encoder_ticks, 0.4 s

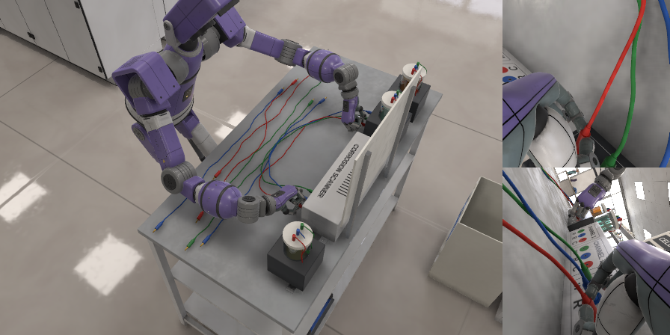R joints 57 21 -8 74 84 -68 -101, 624 -134 43, 58 35 -74, -4 92 40, 0, tips 18 36 106, 19 56 107, 7 45 63, -10 43 56. L joints 68 42 -30 82 57 -74 -98, 627 318 42, 62 37 -69, 5 86 51, 0, tips 18 -36 107, 19 -56 107, 7 -45 63, -10 -43 56. Torso joints 432. Base. Camera 1016 -927 1331, -38 51 -78, 82 57 -3
2697,2283,1955,2894,3001,1273,903,0,18,36,106,19,56,107,7,45,63,-10,43,56,2822,2522,1704,2979,2693,1205,939,0,18,-36,107,19,-56,107,7,-45,63,-10,-43,56,432,0,0,2048

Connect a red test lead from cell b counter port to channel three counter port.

2696,2276,1961,2886,2997,1299,873,0,18,55,96,24,36,89,7,45,62,-10,43,56,2819,2519,1708,2968,2698,1239,906,0,19,-55,97,24,-36,89,7,-45,63,-10,-43,56,432,0,0,2048
